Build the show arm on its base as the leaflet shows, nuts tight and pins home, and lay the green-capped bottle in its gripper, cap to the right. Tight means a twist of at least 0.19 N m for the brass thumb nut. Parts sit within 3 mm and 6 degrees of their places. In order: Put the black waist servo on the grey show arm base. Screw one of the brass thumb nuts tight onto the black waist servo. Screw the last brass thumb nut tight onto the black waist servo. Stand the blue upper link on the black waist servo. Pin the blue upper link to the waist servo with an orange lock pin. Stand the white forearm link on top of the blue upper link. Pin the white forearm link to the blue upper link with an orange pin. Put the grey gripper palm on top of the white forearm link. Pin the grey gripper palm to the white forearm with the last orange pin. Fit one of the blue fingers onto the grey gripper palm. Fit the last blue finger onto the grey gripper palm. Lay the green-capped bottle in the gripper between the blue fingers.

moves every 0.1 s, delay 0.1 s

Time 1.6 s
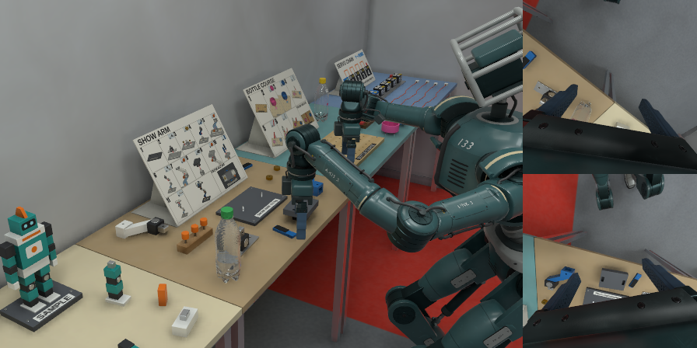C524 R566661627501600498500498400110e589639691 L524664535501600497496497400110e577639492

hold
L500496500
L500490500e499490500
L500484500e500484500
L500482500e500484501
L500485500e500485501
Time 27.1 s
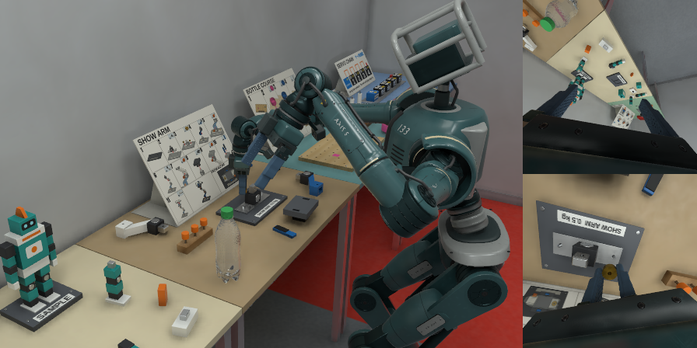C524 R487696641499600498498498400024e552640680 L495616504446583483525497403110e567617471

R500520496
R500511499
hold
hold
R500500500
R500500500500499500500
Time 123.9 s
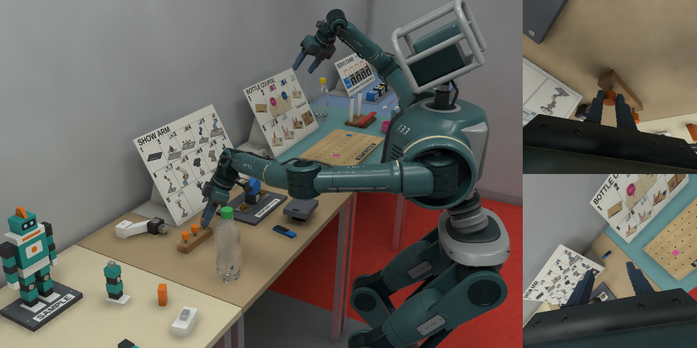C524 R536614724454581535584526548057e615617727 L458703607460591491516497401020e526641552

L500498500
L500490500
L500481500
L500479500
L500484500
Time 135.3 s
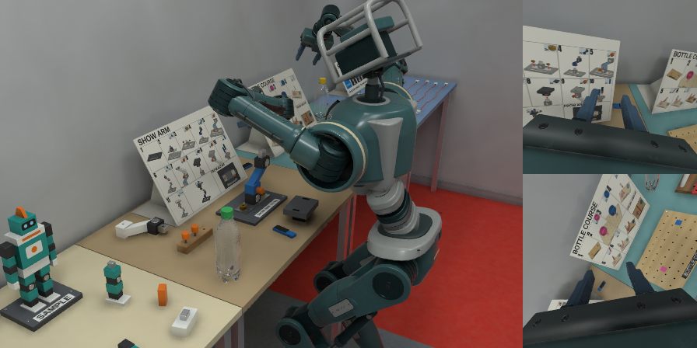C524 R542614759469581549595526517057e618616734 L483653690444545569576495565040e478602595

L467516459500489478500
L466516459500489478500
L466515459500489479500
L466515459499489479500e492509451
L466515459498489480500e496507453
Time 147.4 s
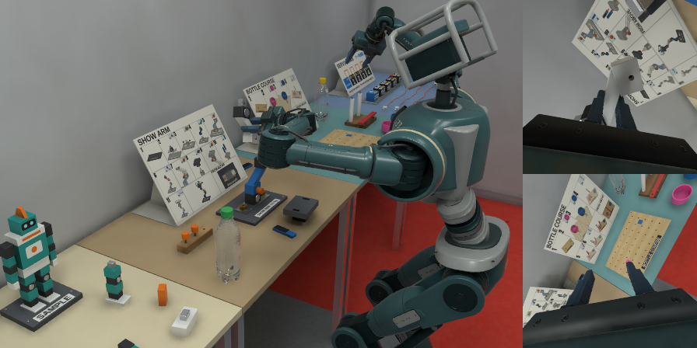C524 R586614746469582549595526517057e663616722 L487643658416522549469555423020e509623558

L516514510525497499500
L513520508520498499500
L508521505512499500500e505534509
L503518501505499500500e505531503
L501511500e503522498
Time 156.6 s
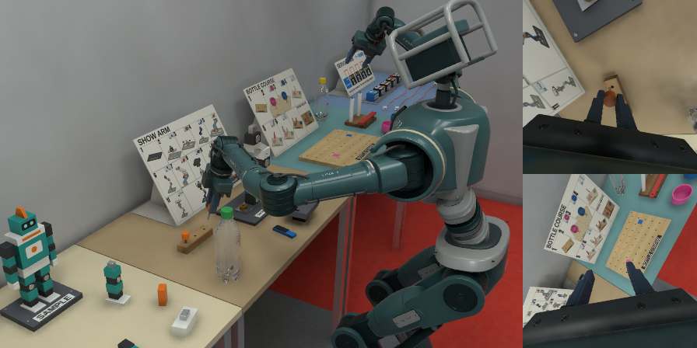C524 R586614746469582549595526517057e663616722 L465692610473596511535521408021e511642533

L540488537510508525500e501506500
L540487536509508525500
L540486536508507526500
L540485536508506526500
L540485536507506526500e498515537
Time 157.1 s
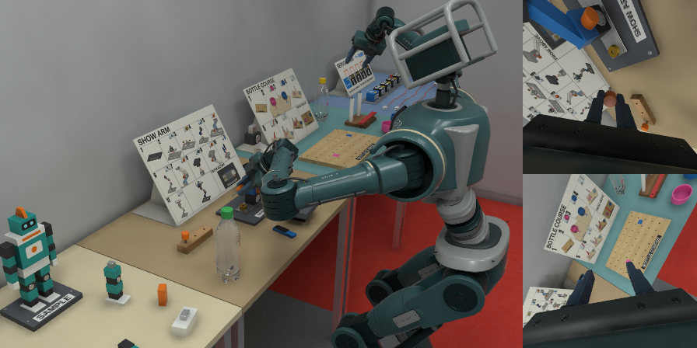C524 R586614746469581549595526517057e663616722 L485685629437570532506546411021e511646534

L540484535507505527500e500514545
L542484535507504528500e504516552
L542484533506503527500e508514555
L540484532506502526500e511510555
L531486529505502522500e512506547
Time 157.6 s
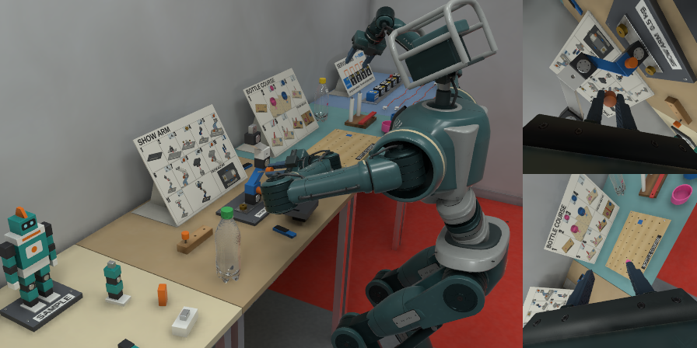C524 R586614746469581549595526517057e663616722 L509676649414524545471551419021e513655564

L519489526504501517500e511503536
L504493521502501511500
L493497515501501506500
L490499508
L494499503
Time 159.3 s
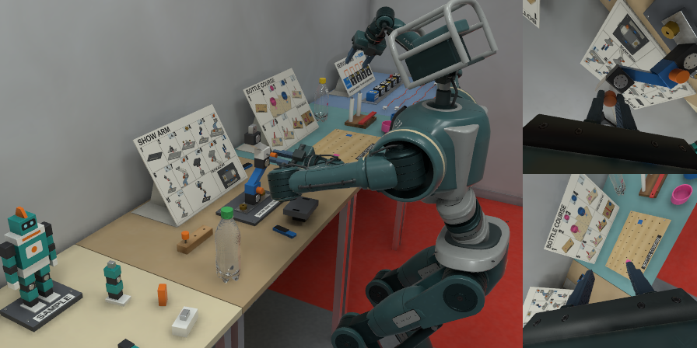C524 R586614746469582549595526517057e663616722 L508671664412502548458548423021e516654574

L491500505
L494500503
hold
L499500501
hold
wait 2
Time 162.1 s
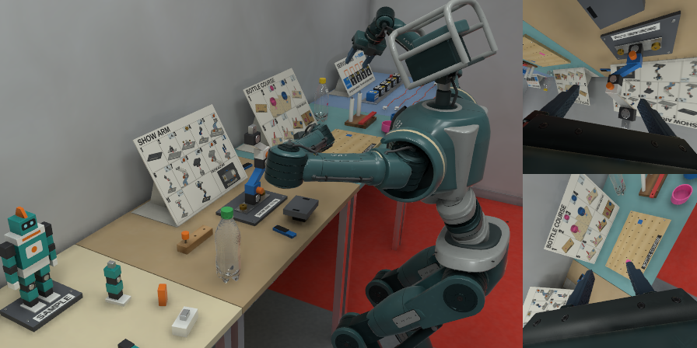C524 R586614746469581549595526517057e663616722 L523662634467558574407495463104e513619524

L506537488487528499500
L505537491490527499500
L505537491491527500500
L505536492493526500500e495512506
L506536493494526499500e493523508
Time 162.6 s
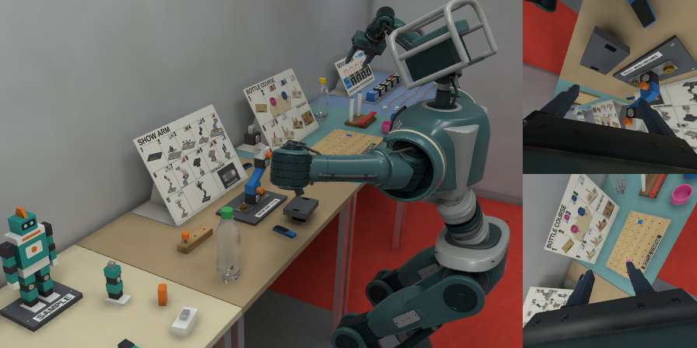C524 R586614746469581549595526517057e663616722 L525681628503573568401493513104e516618518

L509537497495522498500
L511536503496518499500
L509527508498511500500
L506517509
L503509506
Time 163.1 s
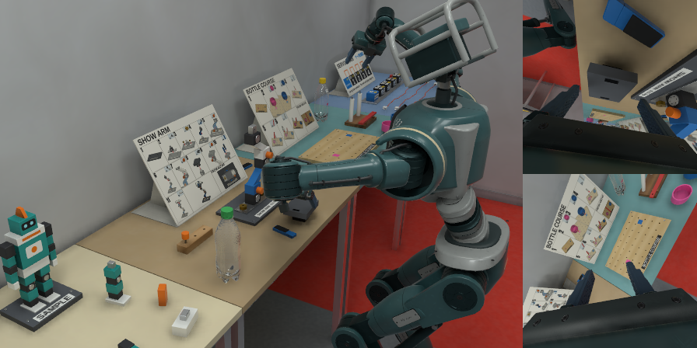C524 R586614746469582549595526517057e663616722 L529698629525577558410497543104e512629526

L501504502
L500501500
hold
hold
L500500500
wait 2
L504508505
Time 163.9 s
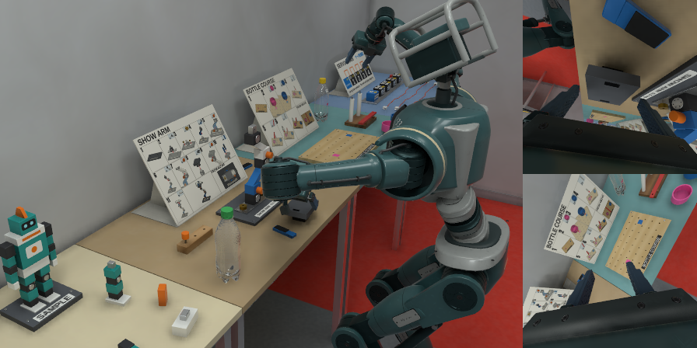C524 R586614746469581549595526517057e663616722 L530700630525577559410496543104e511630528

L507515509
L508516511e495504517
L506512509e497502515
L503508506e498501510
hold
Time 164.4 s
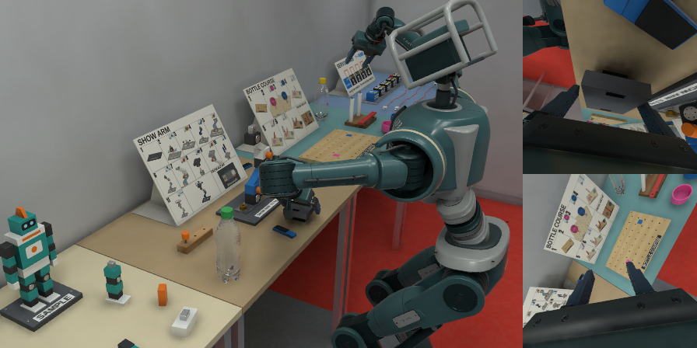C524 R586614746469582549595526517057e663616722 L533706634525577558410496543104e509632534

L500501500
hold
L500500500499501500460
L500500500500501500460
L500500500500500500460
L500500500500500500460
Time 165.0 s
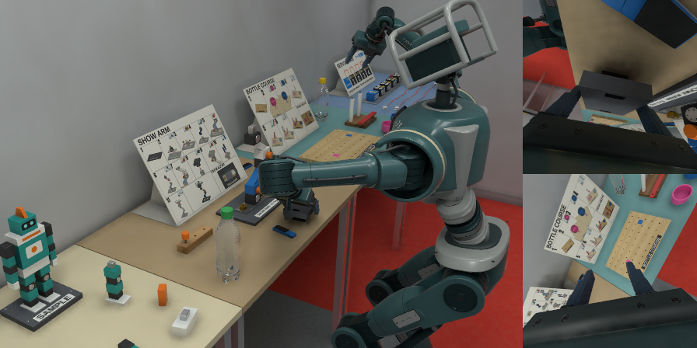C524 R586614746469581549595526517057e663616722 L533707634525577558410496544091e509632535

L500500500500500500460
L500500500500500500460
L500500500500500500490
L500500500500500500490
L500497500500500500490
L500491500
L500485501
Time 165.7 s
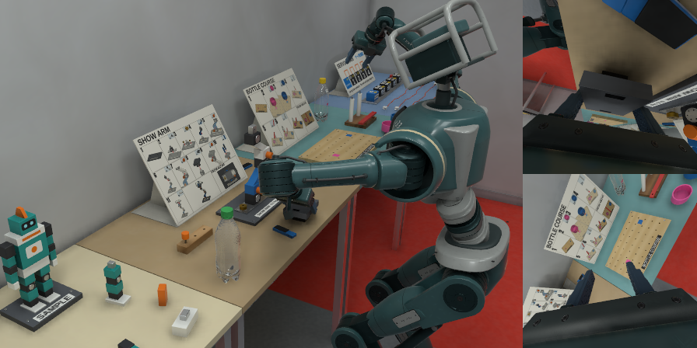C524 R586614746469582549595526517057e663616722 L533707634525578558410497544079e509632535

L500482501
L500483500
L501488500
L500493500
hold
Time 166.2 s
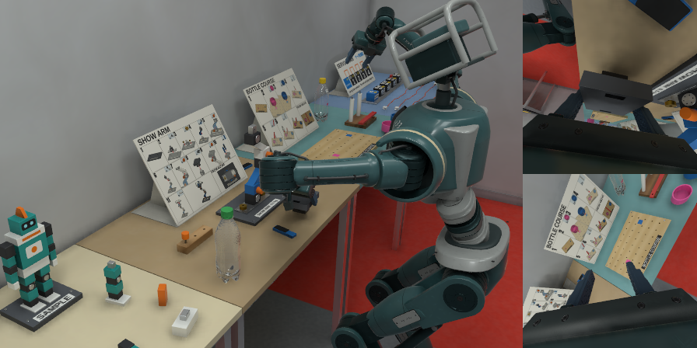C524 R586614746469581549595526517057e663616722 L533699634525578558410497543079e510629533

L500499500
hold
hold
L497489502499494499500
L493477503497488499500e502476503
L490463505495482500500
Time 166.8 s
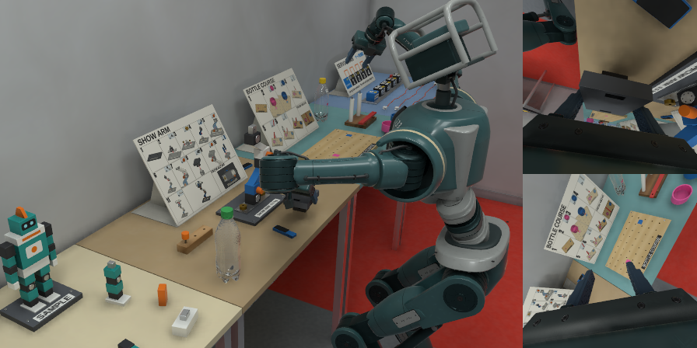C524 R586614746469582549595526517057e663616722 L533697635524578558409497541079e510627533

L488455507494477500500
L486450508494474499500
L485449508494473498500e510459509
L485448507494473499500e512459511
L485449507495472500500e514461512
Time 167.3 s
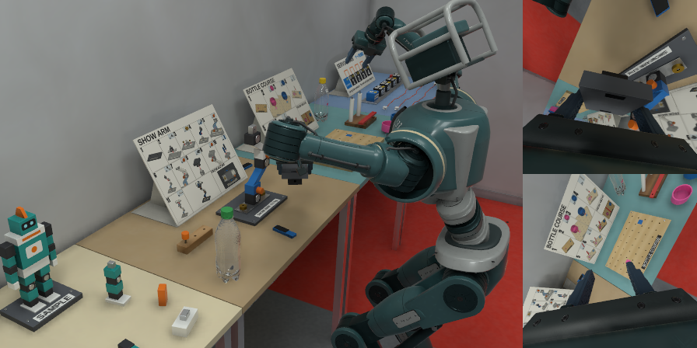C524 R586614746469581549595526517057e663616722 L526671638499584554400501496079e515602537

L485449507497472500500e516464511
L483449508498472500500e518465514
L477450510499473502500e518468518
L471455513500474504500e517473522
L464463516501476506500e514480525
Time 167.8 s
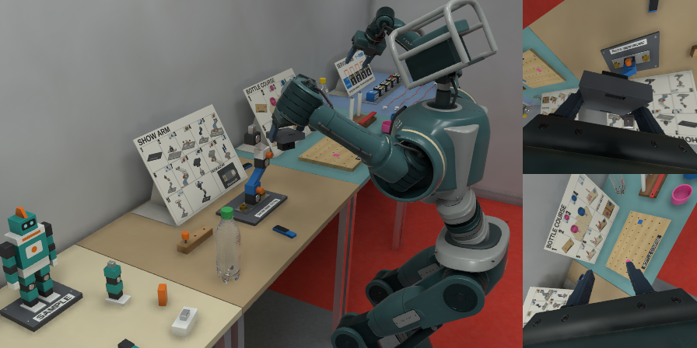C524 R586614746469581549595526517057e663616722 L517646643475586544413499452079e522587543

L459468518503478507500e512485527
L460472518504479507500e511488527
L465476517505480506500e511491527
L473487514505483505500
L481499511504488503500
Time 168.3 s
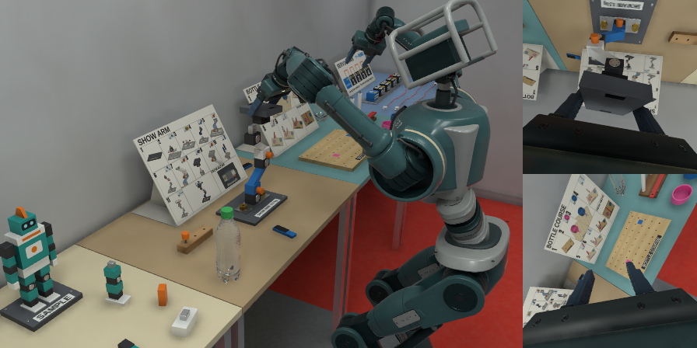C524 R586614746469581549595526517057e663616722 L496629653449580531443495418079e529579560

L489509506502493502500
L495513502
L499511500
L500505500
hold
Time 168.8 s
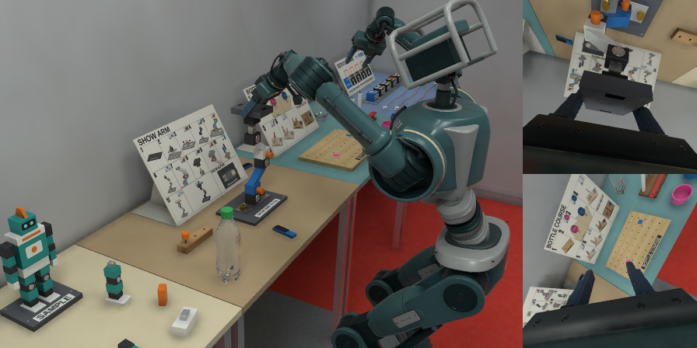C524 R586614746469581549595526517057e663616722 L492633655444578529450496413079e529581563

hold
hold
L500500500
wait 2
L500502500501500500500
L501504499502500500500
L501506499
L500508500
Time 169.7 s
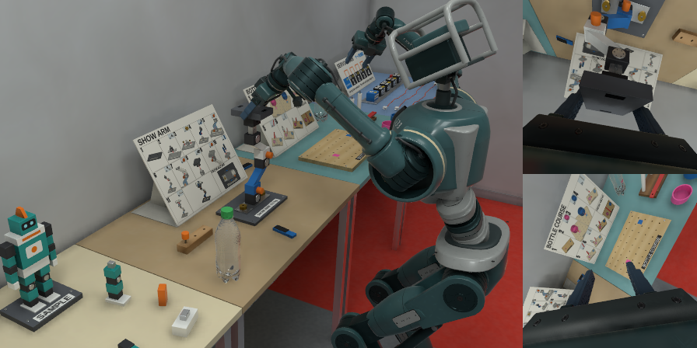C524 R586614746469582549595526517057e663616722 L492634655444577530450497413079e528581562

L500511501
L501512501e500500503
L501511500
L501508500
L500506500
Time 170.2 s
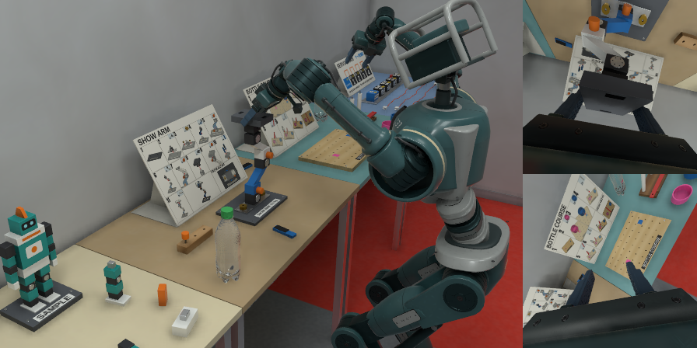C524 R586614746469581549595526517057e663616722 L492640655444577530450497413079e528582563

hold
hold
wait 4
L500502500500500500515
hold
hold
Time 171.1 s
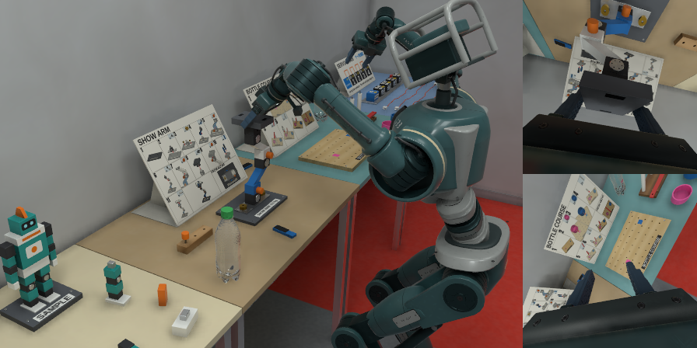C524 R586614746469581549595526517057e663616722 L492641655444577530450497413082e527582563

hold
L503495498
L508486495
L514477491
L519472487
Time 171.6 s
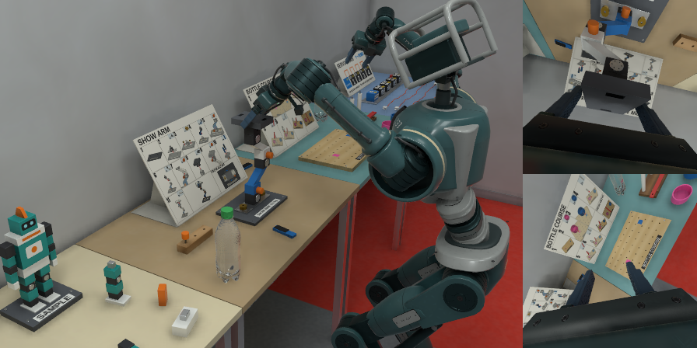C524 R586614746469582549595526517057e663616722 L494639654444577530450497413094e528581562

L514475483500499499460e509488482
L502483478500498497460e504493479
L487494472499498495460e496502475
L474502465499497493460e490510470
L467509461499497492464e487515469
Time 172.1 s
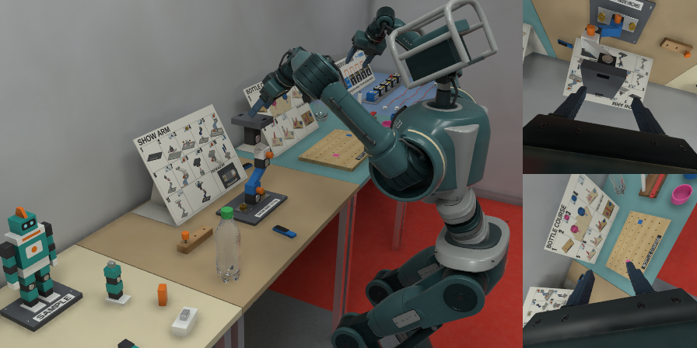C524 R586614746469581549595526517057e663616722 L497629644446579529452499413076e530577551

L466513460499498492500e487518469
L467519461499499493500e488520470
L469525463499499494500e489522473
L471531466499500495500e489523475
L473537468499502496500e490524477
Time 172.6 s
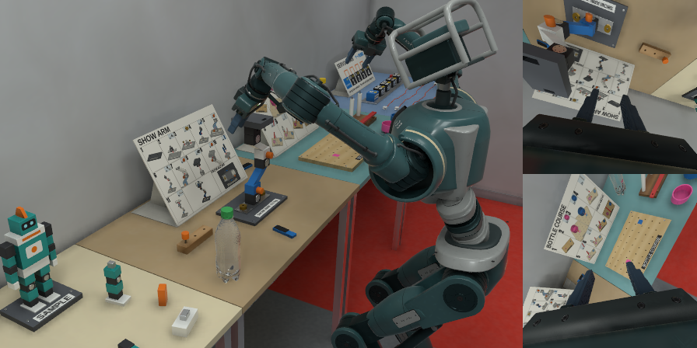C524 R586614746469581549595526517057e663616722 L480637624456586526455504411040e524587535

L476541470498503496500e489528479
L477542471497502495500e489532483
L476541470496501495500e491528488
L476541470495501494500e493522493
L476541469494500494500
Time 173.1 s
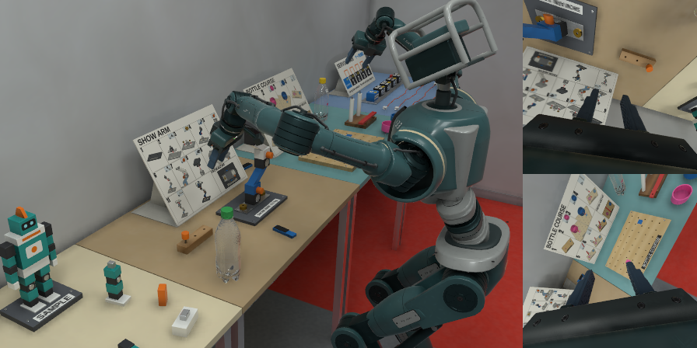C524 R586614746469582549595526517057e663617722 L467658607465591523452504412040e518602525

L476541469493500494500e491524500
L477541469492500493500e491525503
L477540471492499493500e492521508
L480539476493499495500e492517512
L483537484495500496500e493516513
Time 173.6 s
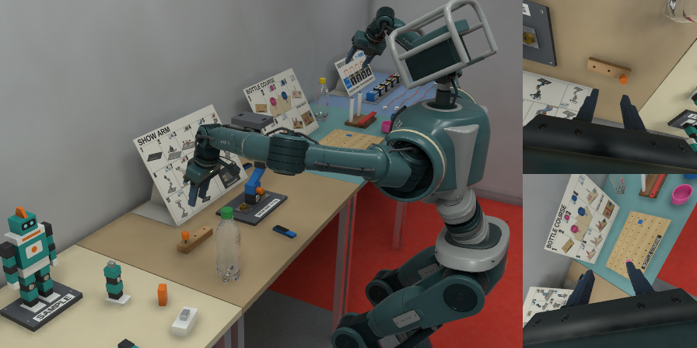C524 R586614746469581549595526517057e663616722 L454680591477597511452499412040e514614526

L487532491e493516512
L492524497499500499500e496511509
L496515500
L498507501
hold
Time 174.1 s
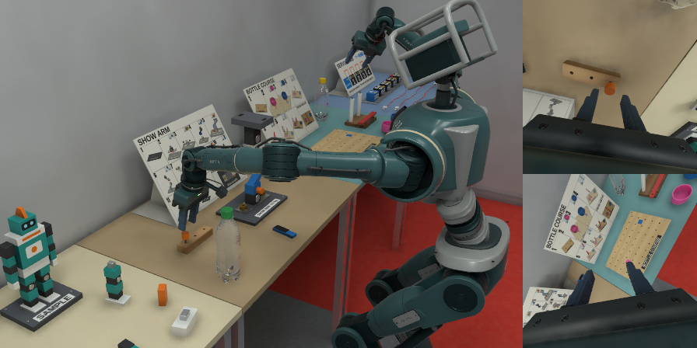C524 R586614746469582549595526517057e663616722 L448695586481598507452497412040e511620532

hold
hold
L500500500
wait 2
L499509501
L498518502
L497521502
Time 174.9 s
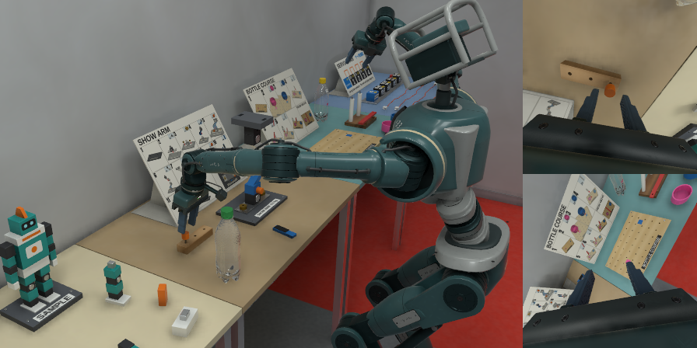C524 R586614746469581549595526517057e663616722 L448698586481598507452497412040e511621532

L497516502500500501500
L498510501
hold
L500501500
L500500500500500500460
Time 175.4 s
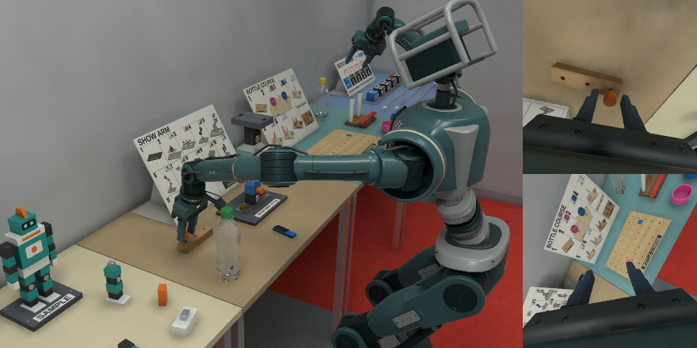C524 R586614746469581549595526517057e663616722 L447704587480598506452496412040e510625535

hold
hold
hold
hold
hold
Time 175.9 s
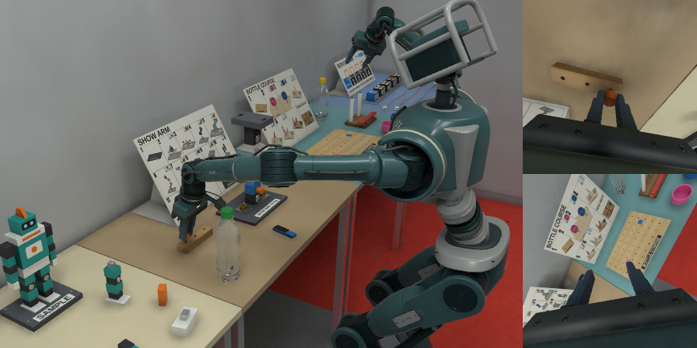C524 R586614746469581549595526517057e663616722 L447704587480598506452496412020e510625535

L500498500
L500490500
L500481500
L500479500
L500484500
L500492500
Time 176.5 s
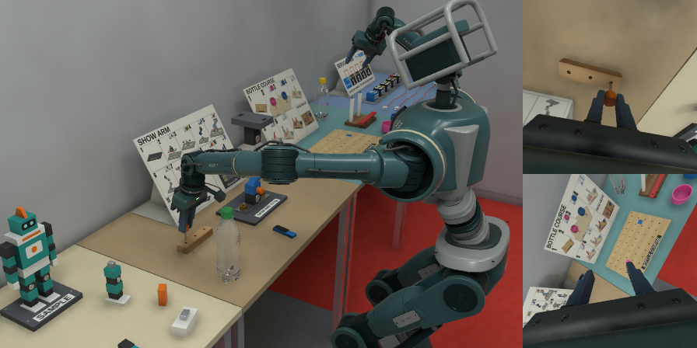C524 R586614746469581549595526517057e663616722 L447697587480598507452496412020e510623533

L500497500
hold
hold
L506495506502500504500e503493492
L514490513505501509500e506488482
L523484521508501514500e509490473
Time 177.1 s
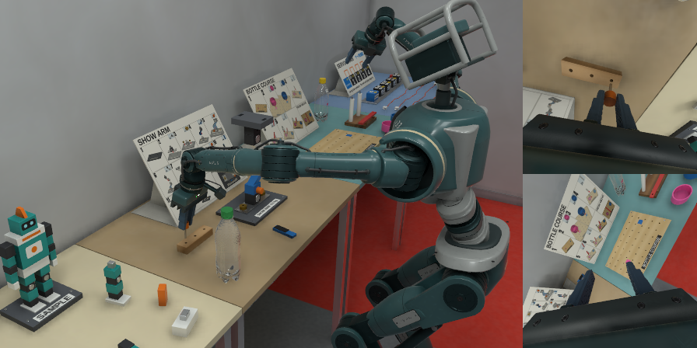C524 R586614746469582549595526517057e663616722 L447695588479597507452496412020e511621532

L528480527510500518500e510494472
L532477530512500520500
L534475531512501520500
L535475531512501520500
L535474531512501521500
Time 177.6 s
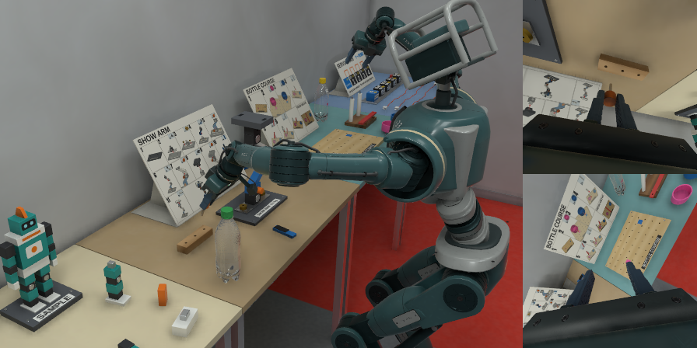C524 R586614746469582549595526517057e663616722 L464683603446580526452496412020e516617518

L535474530512501521500
L535473530512500521500e494503513
L535473531513500521500e491502523
L536472531513501521500
L536472530512501521500
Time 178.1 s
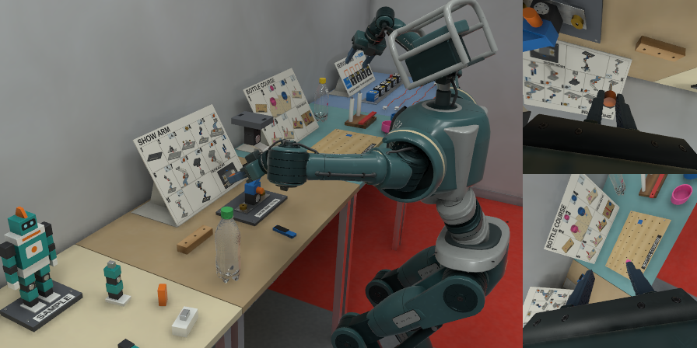C524 R586614746469582549595526517057e663616722 L482669620422547541453498412020e513619526

L536472530512500522500
L537473530512500522500e490507555
L537474529512500521500e494507558
L535475527511500520500e499505558
L531477525510500519500e503505553
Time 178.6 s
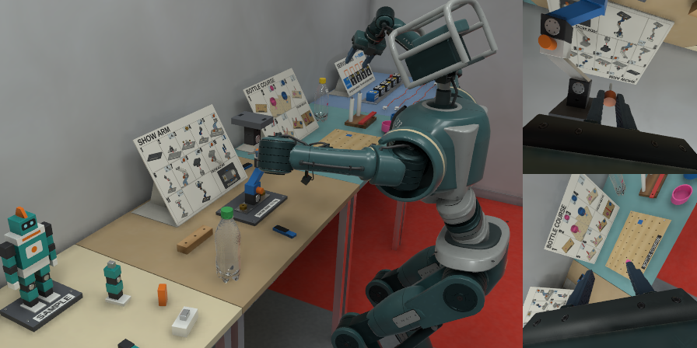C524 R586614746469581549595526517057e663616722 L500655634412508547453499412020e509622548

L521481523508500515500e506503543
L509486521506500511500
L497492516504500506500
L491497511
L492499506500500501500
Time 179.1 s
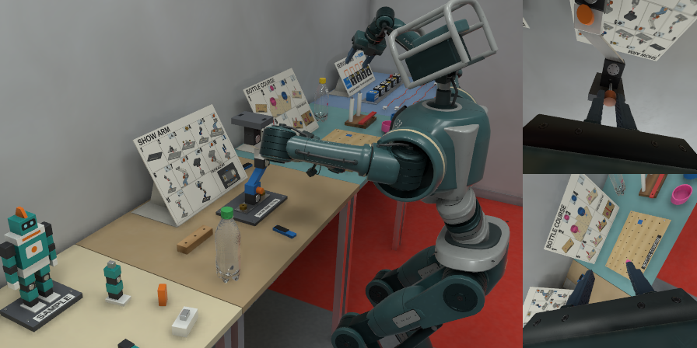C524 R586614746469582549595526517057e663616722 L508646646413481546453500412020e511624567

L496500502
hold
L499500500
hold
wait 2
L497500501500501500500
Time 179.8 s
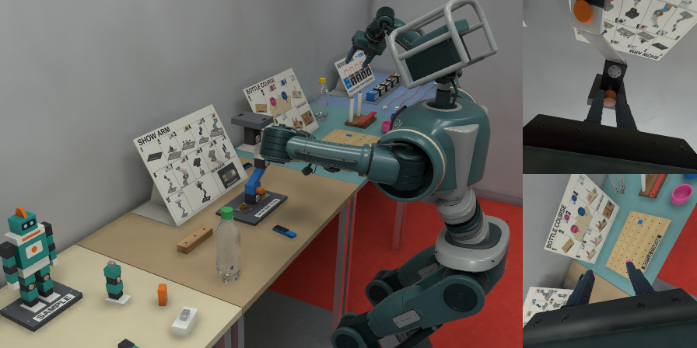C524 R586614746469581549595526517057e663616722 L506646647413480546453499412020e511624567

L494500502
L490500505
L487500507e500497499
L486500508e500497499
L487500508e500498499
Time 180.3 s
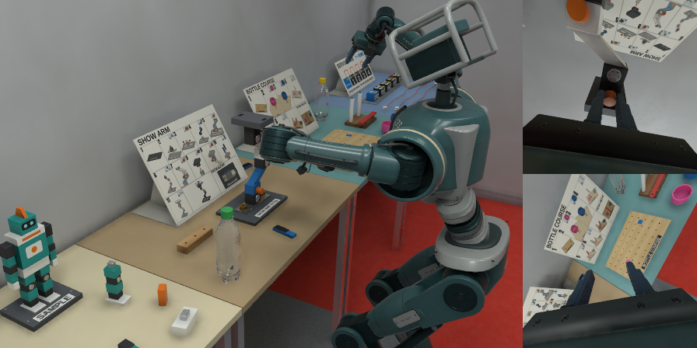C524 R586614746469581549595526517057e663616722 L501646650414480547453499412020e510623566

L489500507e500499500
L491500505
L495500503
L497501501
L499500501
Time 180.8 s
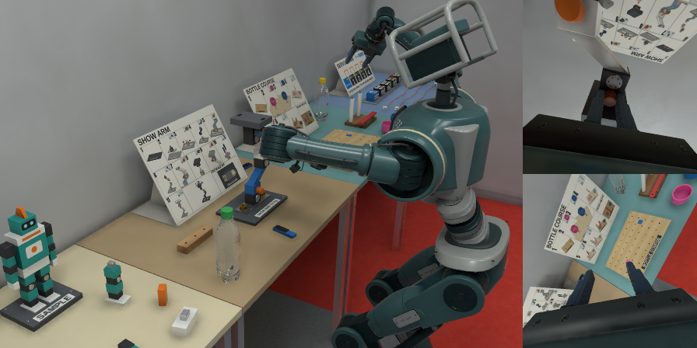C524 R586614746469581549595526517057e663616722 L497646652414480547452499412020e510623566

hold
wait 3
L499500500500500501515
hold
hold
hold
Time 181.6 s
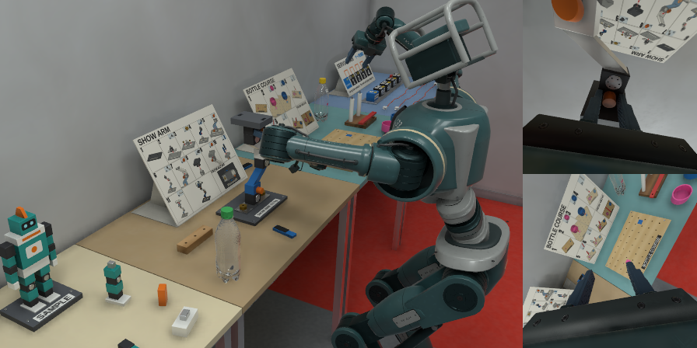C524 R586614746469582549595526517057e663616722 L496646652414479547452499412032e510623566

L505501497
L514503492
L521508487499500497509e499502499
L523514483496500493500e499503497
L519520481491500488500e498501491
